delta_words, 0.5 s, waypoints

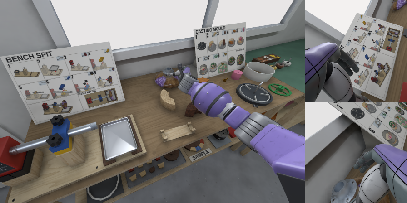R 127 404 643, -55 42 72, 80 0 60, 78, tips 15 0 125, 24 93 126, 6 93 125, -10 40 66. L -464 240 197, -23 91 35, -35 26 -90, 53, tips 15 -13 124, 21 -81 126, 4 -81 125, -12 -81 122. Base. Head -22 45. Camera 493, 0 71 70, 100 0 0

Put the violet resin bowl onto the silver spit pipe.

R left 26 down 30 away 32 close 1t500500500i500500500m500500500r500500499 L open 1t500499500i500500500m500500500r500500500
